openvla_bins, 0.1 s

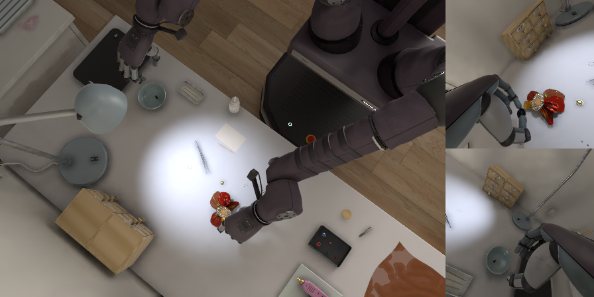R -214 -225 944, 0 19 98, -67 73 -14, 40, tips 15 14 140, 21 70 141, 4 69 140, -12 70 136, -28 73 121. L 40 204 955, 0 18 98, 84 -53 10, 7, tips 16 -25 122, 16 -57 123, 7 -37 66, -9 -36 58, -23 -35 52. Camera 1034, 0 -19 -98

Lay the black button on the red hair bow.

128 128 128 128 128 128 90 128 128 128 128 128 128 128 128 128 128 128 128 128 128 128 122 126 133 128 127 129 0 128 128 128 128 128 128 128 128 128 128 128 128 128 128 128
